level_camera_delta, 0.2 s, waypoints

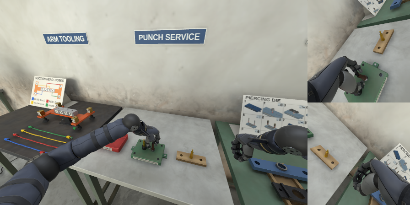R 352 407 313, 0 100 0, 9 0 100, 19, tips 15 31 124, 22 65 125, 4 64 125, -13 60 122, -27 62 109. L -7 476 432, 0 100 0, -71 0 -70, 23, tips 15 -27 124, 24 -66 126, 6 -65 125, -10 -40 66, -21 -39 60. Base. Camera 548, 0 46 89, 100 0 0

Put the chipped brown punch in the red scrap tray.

R500500500500500501486t502515495i499490497m500495498r500500500 L501501500500500500493t500497501i500506500m500505500r501500500l500500501 B500500500
